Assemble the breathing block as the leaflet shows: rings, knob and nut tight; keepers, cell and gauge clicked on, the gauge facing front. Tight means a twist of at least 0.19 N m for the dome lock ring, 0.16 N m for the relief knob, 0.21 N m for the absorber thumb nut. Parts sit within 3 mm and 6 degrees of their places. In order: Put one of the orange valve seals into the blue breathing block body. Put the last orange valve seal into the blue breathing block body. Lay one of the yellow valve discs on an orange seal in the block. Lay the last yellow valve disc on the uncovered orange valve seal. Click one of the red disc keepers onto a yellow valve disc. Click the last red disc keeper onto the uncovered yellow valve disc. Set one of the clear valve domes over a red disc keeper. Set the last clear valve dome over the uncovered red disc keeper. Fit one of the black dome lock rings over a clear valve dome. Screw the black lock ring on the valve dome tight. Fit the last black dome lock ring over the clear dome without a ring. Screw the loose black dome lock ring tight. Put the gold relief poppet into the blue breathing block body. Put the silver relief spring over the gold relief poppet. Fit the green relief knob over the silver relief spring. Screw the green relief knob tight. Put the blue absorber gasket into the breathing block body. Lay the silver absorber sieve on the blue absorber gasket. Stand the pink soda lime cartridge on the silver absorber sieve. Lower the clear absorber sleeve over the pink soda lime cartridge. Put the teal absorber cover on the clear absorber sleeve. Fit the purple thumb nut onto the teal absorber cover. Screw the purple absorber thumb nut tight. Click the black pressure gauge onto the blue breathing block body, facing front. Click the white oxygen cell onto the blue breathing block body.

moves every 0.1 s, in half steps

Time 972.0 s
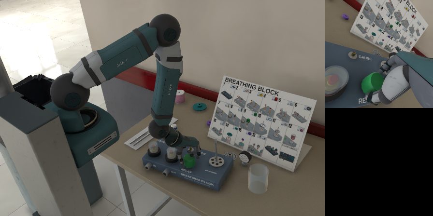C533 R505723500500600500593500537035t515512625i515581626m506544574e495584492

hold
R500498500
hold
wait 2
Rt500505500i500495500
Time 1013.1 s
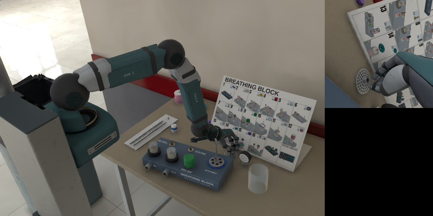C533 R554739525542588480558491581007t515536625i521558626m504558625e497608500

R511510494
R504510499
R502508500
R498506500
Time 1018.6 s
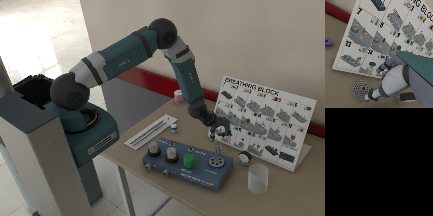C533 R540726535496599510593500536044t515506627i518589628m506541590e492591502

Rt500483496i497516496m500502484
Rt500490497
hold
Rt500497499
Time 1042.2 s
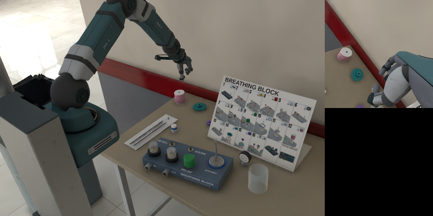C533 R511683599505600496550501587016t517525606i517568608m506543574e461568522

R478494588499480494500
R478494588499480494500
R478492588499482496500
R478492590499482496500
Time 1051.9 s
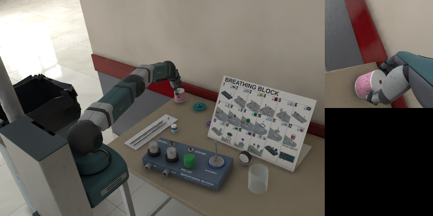C533 R499730647517598497518500598050t516513624i521578625m504578625e454656541

R500480500
hold
R500498500
hold
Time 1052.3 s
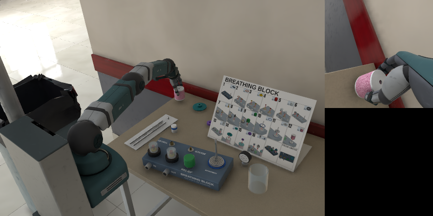C533 R499727647517598497518500598050t516513624i521578625m504578625e454654541

hold
Rt500514499
R500496498
R502482490
R503464480500502500500
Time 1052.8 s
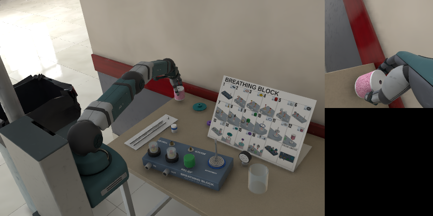C533 R499726646517598497518500598050t516512625i521578625m504578625e455651541

R503444466
R505432454500504500500
R509438439500506500500
R514452425500508500500
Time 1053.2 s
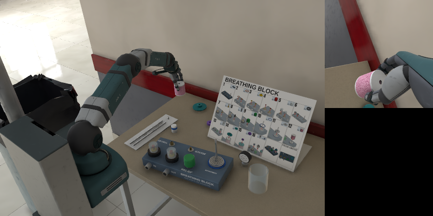C533 R501714637517598497521499598050t516512625i521578625m504578625e455629535

R517466418498508502500
R517472414498508502500
R518478412498508500500
R518480412498510500500
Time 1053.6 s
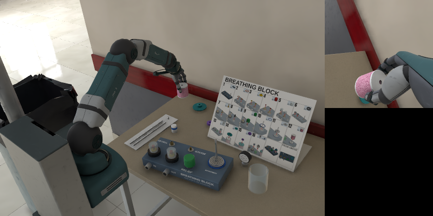C533 R504708621517598496526500597050t516512625i521578625m504578625e455611525

R522480412498510502500
R523478415498510502500
R523478415500512500500t499514498i500491499
R522478412500512500500
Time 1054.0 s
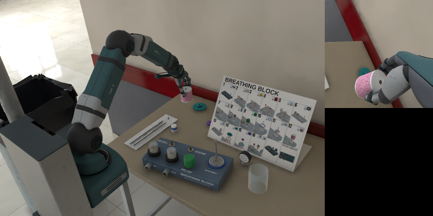C533 R509703601516598495534499594050t515512625i521578625m504578625e455600515

R522478412498512500500
R522478412498512502500
R522478412498512502500
R522478412498512500500
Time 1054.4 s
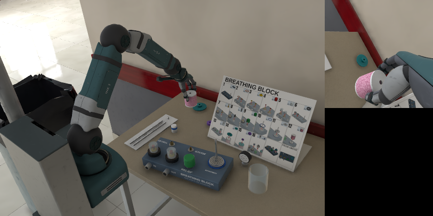C533 R513699582516599493543500590050t514512624i521577625m504578625e453591505

R522480412500514500500
R522480412500516500500
R522478410498514502500
R524478411498514500500
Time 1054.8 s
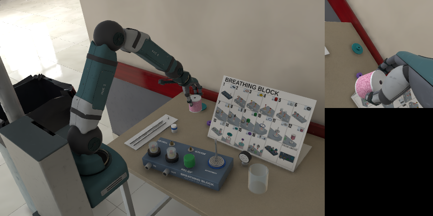C533 R517694564515599491552500585050t514512624i521577625m504578625e451584494

R522478410498516500500
R522478410500516500500
R522476410500518500500
R522476410498518502500t502514499
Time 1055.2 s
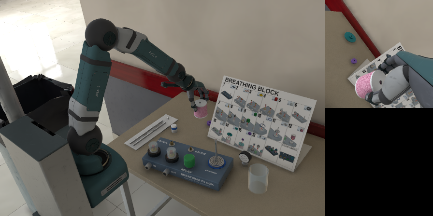C533 R522690546514599490562499578050t514512624i521577625m504578625e448580485

R522478410498518502500
R522482408498518500500
R522486408498520500500
R522488408500520500500
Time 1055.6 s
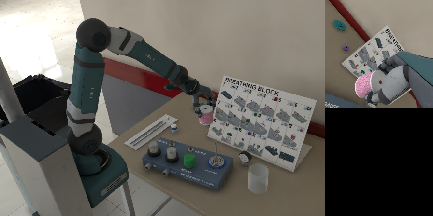C533 R526686527512599488572500569050t516512625i521577625m504578625e444577477

R523492406500520500500
R520496408498520500500
R519500416498518500500
R517504430498516500500
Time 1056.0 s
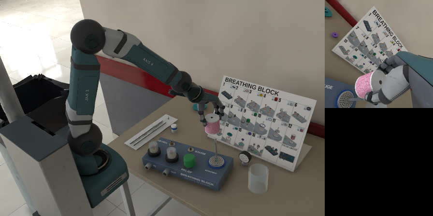C533 R530685511510599486581500559050t516512625i521577625m504578625e442575471

R514510452500512500500
R509516471
R504512484498502500500
R501504494
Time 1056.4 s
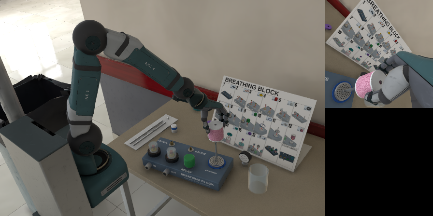C533 R532688503509598485585500553050t516512625i521577625m504578625e443576471

hold
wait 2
R500502500
R498502502
R498504502
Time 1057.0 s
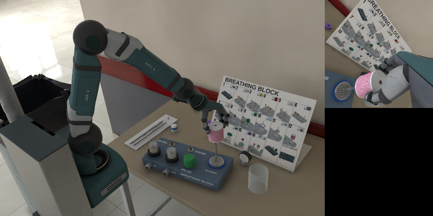C533 R532688502509598485585500553050t516512625i521577625m504578625e444576471

R500504502500500500500
R500506502
R500504500
R498504500t499514498
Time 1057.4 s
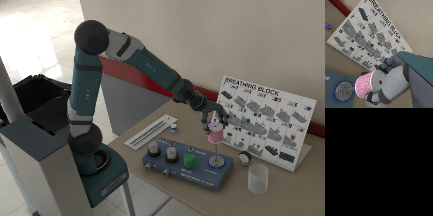C533 R532689503509598485585500553050t516512625i521577625m504578625e444576471

R498504500
R500508500
R500510500
R500510500
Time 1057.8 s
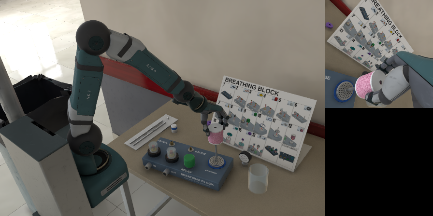C533 R532691503509598485585500553050t515512624i521577625m504578625e446576471

R500510500
R500510500
hold
Rt501514499
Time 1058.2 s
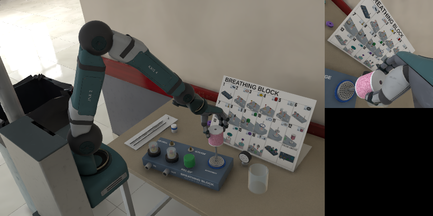C533 R532693503509598485585500553050t515512624i521577625m504578625e447577472

hold
hold
R500500500
R500504500
R500508500
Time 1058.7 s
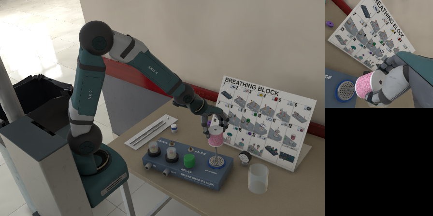C533 R532694503509598485585500553050t515512625i521577625m504578625e447577472

R500512500
R498512500
R498510500
R500510500
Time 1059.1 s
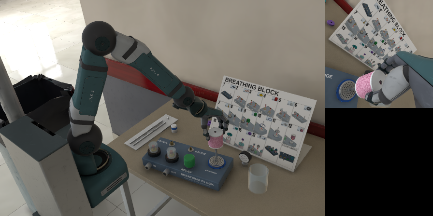C533 R532696503509598485585500553050t515512625i521577625m504578625e449578473

R500512500
R500512500
R498510500
R500510500
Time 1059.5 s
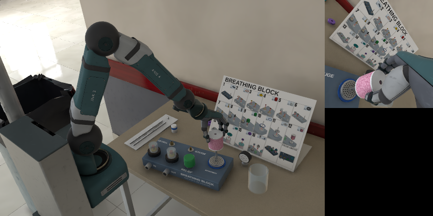C533 R532699503509598485585500553050t515512625i521577625m504578625e451579473

R500510500t502514498i499492499m501495499
R500510500
R500510500
R500510500
